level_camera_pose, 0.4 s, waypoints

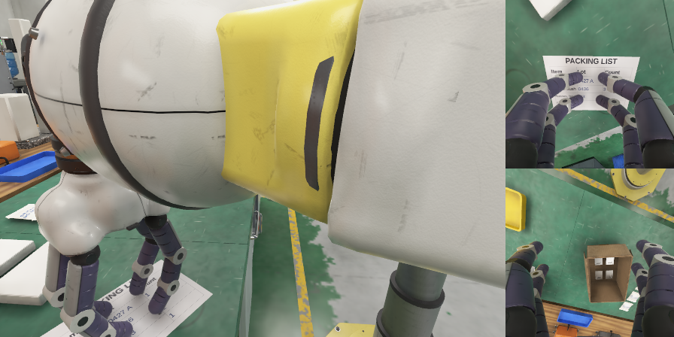R -138 127 1024, 0 100 0, 29 0 -96, 202, tips 29 -117 235, 29 116 235, -29 116 235, -29 -116 235. L -192 352 313, 0 100 0, 60 0 80, 32, tips 29 30 235, 29 -28 234, -29 -28 234, -29 28 235. Camera 376, 0 36 93, 100 -1 0
R466532506500600500529500404202t500500500i500500500m500500500r500500500 L452588328500600500560500580032t500500500i500500500m500500500r500500500

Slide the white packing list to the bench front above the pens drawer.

L458588345500600500571500570031t500499500m500500501r500502500
